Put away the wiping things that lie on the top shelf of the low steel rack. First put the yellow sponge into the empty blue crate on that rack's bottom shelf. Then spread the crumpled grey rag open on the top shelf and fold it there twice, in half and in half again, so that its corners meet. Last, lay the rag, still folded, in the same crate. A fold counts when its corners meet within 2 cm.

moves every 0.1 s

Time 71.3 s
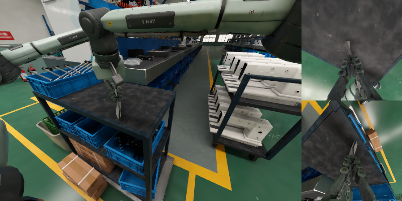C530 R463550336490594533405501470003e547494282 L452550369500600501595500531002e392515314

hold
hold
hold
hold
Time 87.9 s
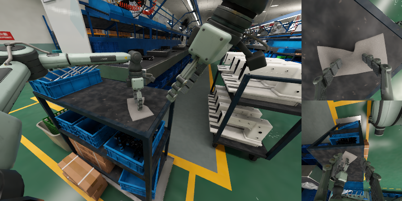C530 R518533314471591530429500430061e608501256 L480576363500600500533500406083e405515323

hold
hold
L500496500
L500490500
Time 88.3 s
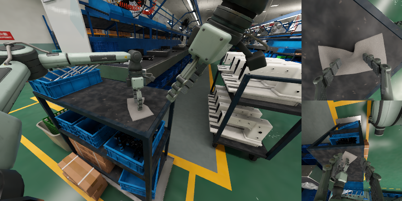C530 R518533314471591530429500430061e608501256 L480575363500600500533500406084e405515323

L500486500500501500500
L500487500
L501492500
hold
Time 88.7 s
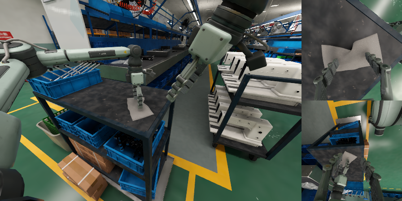C530 R518533314471591530429500430061e608501256 L480571363500600500532500405085e405513323

hold
hold
L508500502500496500487
L517499504500492500472
L520500505500491500500
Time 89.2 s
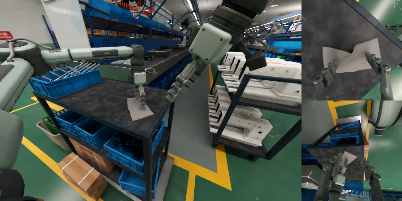C530 R518533314471591530429500430061e608501256 L483571363500600500537500407085e408512324

L518503505500492500500
L511509503500495500500
L504513501
L501509500
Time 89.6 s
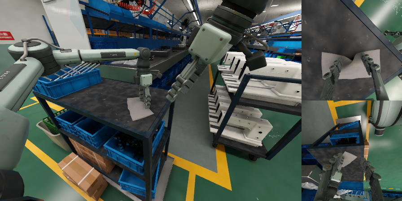C530 R518533314471591530429500430061e608501256 L489574365500600499546500411057e413513327

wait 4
L500502500
L500503500
hold
hold
hold
L500504500500500500508
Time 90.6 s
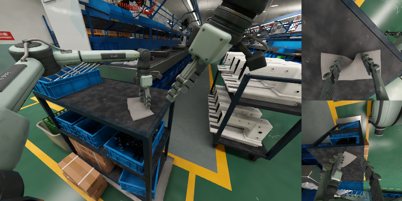C530 R518533314471591530429500430061e608501256 L489574365500600500546500411058e413513327

hold
L500504500499500500516
L500505500
L500505500500500500524
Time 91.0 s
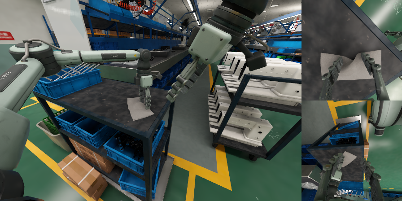C530 R518533314471591530429500430061e608501256 L489575365499600500546500411066e413513327

hold
L499504500500500499517
hold
L500502500500500500511
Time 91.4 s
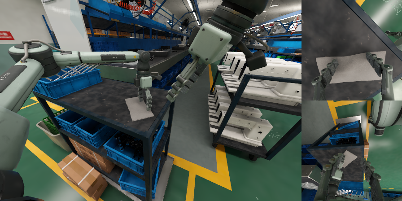C530 R518533314471591530429500430061e608501256 L489576365500600500546500411089e413514327

L500503500
L500503500500500500511
L500502500
L500502500
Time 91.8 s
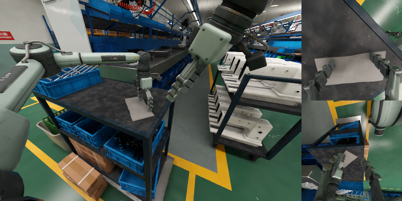C530 R518533314471591530429500430061e608501256 L489577365500600500546500411105e413514327

hold
hold
hold
L500490500
L499481500500501500490
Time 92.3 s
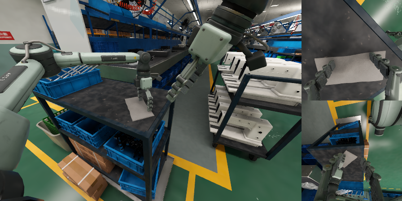C530 R518533314471591530429500430061e608501256 L489576365500600500546500411105e413514327

L495483501500505500460
L491492501499508500460
L493502501499506500460
L496508501500503500460
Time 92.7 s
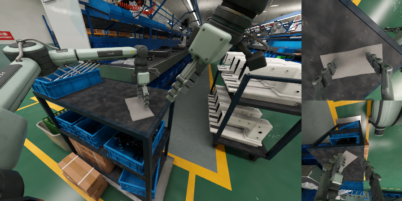C530 R518533314471591530429500430061e608501256 L486572365500600499538499408081e411513326

L498506500500502500500
L500502500
hold
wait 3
L500501500
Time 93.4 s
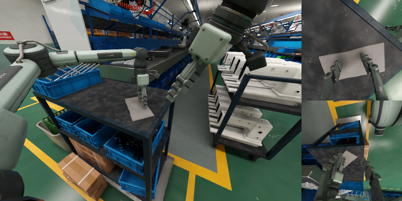C530 R518533314471591530429500430061e608501256 L486573365500600499536499407054e410514326

L500502500
L500503500
L500503500
L499503500
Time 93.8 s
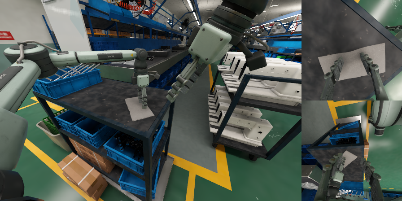C530 R518533314471591530429500430061e608501256 L486574365500600499537499407054e410514326

L499503500
L500503500500500500495
hold
hold
L499504500
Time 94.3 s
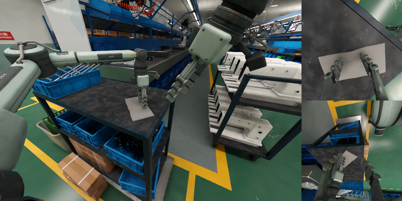C530 R518533314471591530429500430061e608501256 L486574365500600500537500407051e410514326

hold
hold
L499504500499500501496
hold
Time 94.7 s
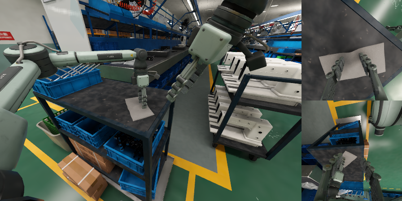C530 R518533314471591530429500430061e608501256 L486574365500600500536500407048e410514326

L500504500500500500497
hold
L499504500499500500497
hold
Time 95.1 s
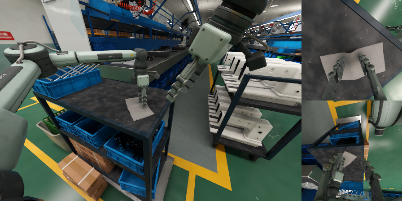C530 R518533314471591530429500430061e608501256 L486574365500600500536500407041e410514326

hold
hold
hold
hold
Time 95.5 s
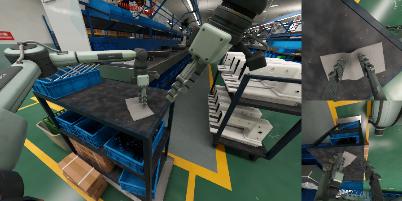C530 R518533314471591530429500430061e608501256 L486574365500600500536500407041e410514326

L500504499500500500492
hold
hold
hold
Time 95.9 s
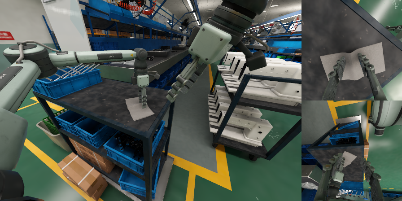C530 R518533314471591530429500430061e608501256 L486574365500600500536500407040e410514326

hold
L499504500
hold
hold
L499504500499500501492
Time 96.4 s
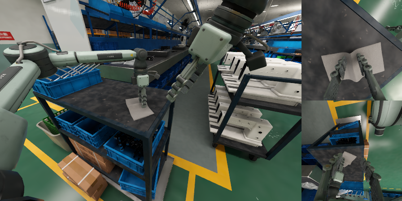C530 R518533314471591530429500430061e608501256 L486574365500600500536500407033e410514326

hold
hold
L500504500500500500497
L500504500500500500490
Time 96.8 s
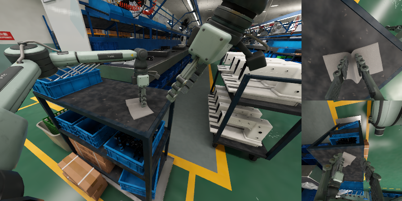C530 R518533314471591530429500430061e608501256 L486574365500600500536500407021e411514326

L499504500500500500505
L499504500500500500497
hold
hold
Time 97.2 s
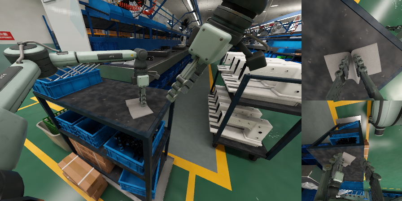C530 R518533314471591530429500430061e608501256 L486574365500600500536500407015e410514326

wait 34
L500505500
L500504500
L499504500
hold
hold
hold
hold
hold
hold
hold
hold
hold
hold
L499504500499500500493
L499504500499500500493
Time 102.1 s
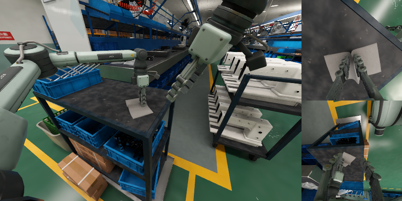C530 R518533314471591530429500430061e608501256 L486574365500600500536500407014e410514326

L499504500500500500493
hold
hold
hold
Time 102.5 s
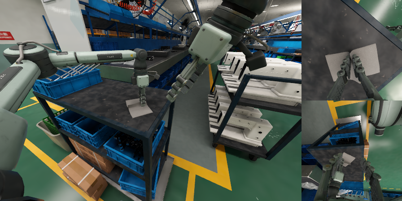C530 R518533314471591530429500430061e608501256 L486574365500600500536500407006e410514326

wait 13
L500504500
hold
hold
L500503500
hold
hold
hold
hold
hold
hold
L500504500
hold
L500503500
hold
hold
hold
hold
hold
L500504500
hold
L500503500
hold
hold
hold
hold
hold
hold
L500504500
hold
L499503500
hold
hold
hold
L500494500
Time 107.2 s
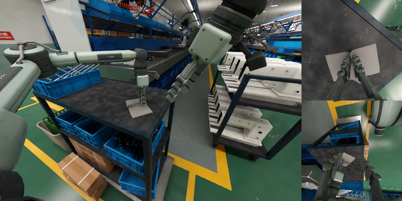C530 R518533314471591530429500430061e608501256 L486574365500600500536500407006e410514326

L500484500
L500476500
L500474500500499500500
L499472501500498500500
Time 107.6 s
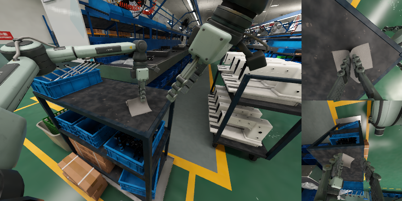C530 R518533314471591530429500430061e608501256 L486565365500600500537500407006e411512325

L498471501500497501500
L498469500500496501500
L497469500500495500500
L492471502500494501500e501486496
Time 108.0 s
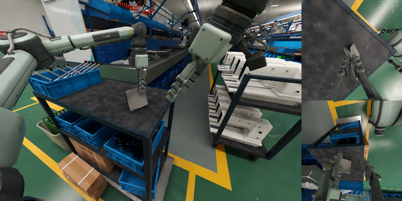C530 R518533314471591530429500430061e608501256 L485551365500600500542500409006e412507325

L486474504502493503500
L474482507505492505500
L462491510508491508500
L455497512509491509500
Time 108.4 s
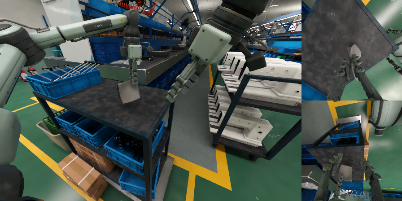C530 R518533314471591530429500430061e608501256 L473543368492599507553510416006e408504321

L454499512509491510500
L454500512509490510500
L455500512510491510500e482503488
L454500512510491511500
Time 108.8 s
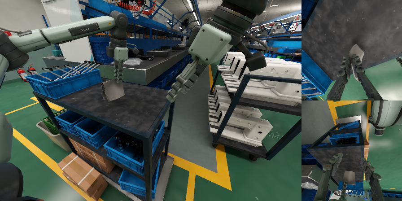C530 R518533314471591530429500430061e608501256 L453543374476595519561530427006e399506316

L454499512510490511500
L454500513510490511500
L454501513510491510500
L454501513510491510500
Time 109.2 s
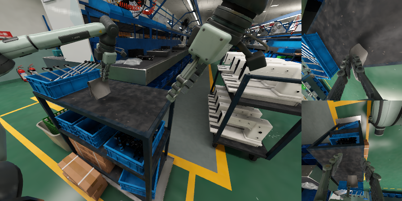C530 R518533314471591530429500430061e608501256 L432543380459587528565550443006e392510312

L455500513510491510500
L456500512509491510500e489506491
L458501511508492510500
L467500510507494508500
